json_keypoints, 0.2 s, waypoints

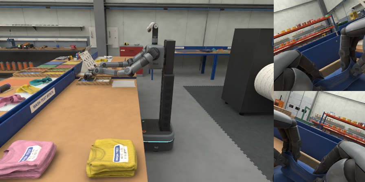R 810 -70 65, 31 41 -86, 89 20 42, 0, tips 17 40 123, 24 55 126, 6 55 124, -13 55 122. L 805 9 64, 35 -37 -86, -90 11 -42, 0, tips 18 -43 121, 25 -59 124, 6 -57 124, -13 -57 121. Base. Camera 231 1873 606, 0 -94 -35, -100 -1 1
{"right": {"points": [772.5, -118.9, 167.9, 801.3, -72.0, 60.8, 819.1, -68.1, 69.2], "thumb": [16.6, 39.9, 123.5], "index": [24.2, 55.0, 126.0], "middle": [5.6, 54.8, 124.4], "ring": [-13.3, 55.4, 122.3]}, "left": {"points": [762.2, 54.2, 167.0, 795.6, 10.3, 60.0, 813.7, 8.2, 68.3], "thumb": [17.5, -43.0, 121.2], "index": [24.6, -58.6, 124.2], "middle": [5.6, -57.3, 123.7], "ring": [-13.5, -57.4, 121.5]}, "base": [0.0, 0.0, 0.000]}

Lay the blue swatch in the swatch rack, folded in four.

{"right": {"points": [772.5, -120.4, 167.9, 782.9, -77.7, 52.1, 837.3, -65.7, 77.7], "thumb": [16.6, 15.9, 123.5], "index": [26.2, 75.0, 125.0], "middle": [5.6, 75.8, 124.4], "ring": [-15.3, 74.4, 121.3]}, "left": {"points": [762.2, 55.4, 167.3, 777.0, 13.8, 51.6, 832.3, 7.3, 77.3], "thumb": [16.5, -16.0, 123.3], "index": [26.6, -76.6, 124.2], "middle": [5.6, -75.3, 123.7], "ring": [-14.5, -72.4, 121.4]}}
